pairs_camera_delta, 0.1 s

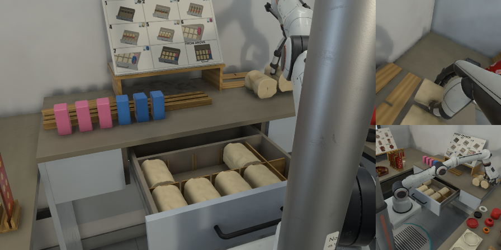R 376 -212 1250, -26 78 56, 92 3 38, 57, tips 21 24 176, 34 103 178, 9 103 178, -14 59 84, -30 58 76. Base. Camera 583, -1 -90 -44

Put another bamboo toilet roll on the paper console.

position x=+0 y=+2 z=+2 rotation rx=+0.2 ry=+0.0 rz=+0.0 grip=-15 thumb thumb_x=+1 thumb_y=+6 thumb_z=-1 index index_x=+0 index_y=-3 index_z=+0 middle middle_x=+0 middle_y=-3 middle_z=-1 ring ring_x=+0 ring_y=+0 ring_z=+0 little little_x=+1 little_y=+0 little_z=+0 | base forward=+0 left=+0 turn_left=+0.0
